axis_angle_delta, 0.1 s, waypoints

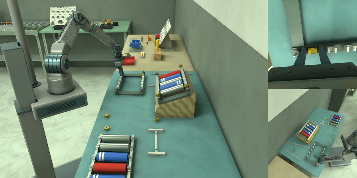R 578 222 889, 12 -9 -99, -58 -81 1, 35. Base. Camera -189 -1313 1637, 44 77 -46, 86 -51 -3

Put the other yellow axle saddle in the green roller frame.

position: 0.0 0.0 2.0; rotation: 0.68 -0.18 0.71 0.6; gripper: 3.5
base: 0.0 0.0 0.0
